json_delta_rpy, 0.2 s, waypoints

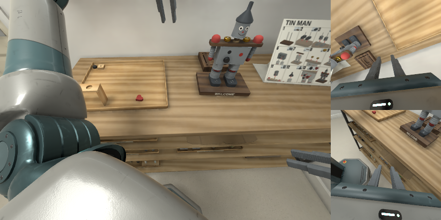R 455 -192 864, 13 70 -70, 98 -18 0, 33. L 641 414 1082, 30 -1 -95, -31 94 -11, 37. Base. Head 36 51. Camera 116 45 1264, 51 37 -78, 59 -81 0

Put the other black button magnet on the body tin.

{"right": {"position": {"x": 0.0, "y": 0.2, "z": 0.2}}, "left": {"position": {"x": -24.8, "y": 68.2, "z": -21.8}, "rotation": {"roll": -4.5, "pitch": 2.6, "yaw": 9.4}}, "base": {"forward": 0.2, "left": 0.0, "turn_left": 0.0}}
